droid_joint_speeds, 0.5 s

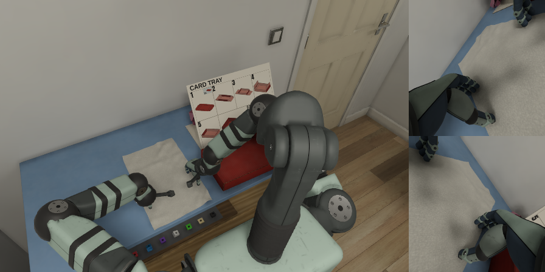R joints 116 4 36 107 35 26 1, 518 -64 13, 2 0 -100, 100 9 2, 60, tips 12 3 104, 18 75 105, 3 76 105, -11 76 102. L joints 98 34 63 112 54 38 -21, 509 135 13, 2 0 -100, -100 3 -2, 60, tips 11 -3 104, 18 -76 106, 3 -75 106, -11 -76 102. Torso joints 768. Base. Camera -87 206 911, 62 -33 -71, -47 -88 0

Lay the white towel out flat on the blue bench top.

[0.00, 0.00, 0.00, -0.01, 0.00, -0.01, -0.01, 0.61, 0.002, 0.044, -0.003, 0.000, -0.024, 0.000, 0.000, -0.014, 0.000, 0.000, -0.013, 0.000, 0.00, 0.00, 0.00, -0.01, -0.01, -0.01, -0.01, 0.61, 0.002, -0.044, -0.004, 0.000, 0.024, -0.001, 0.000, 0.014, -0.001, 0.000, 0.013, 0.000, -0.001, 0.000, 0.000, 0.000]
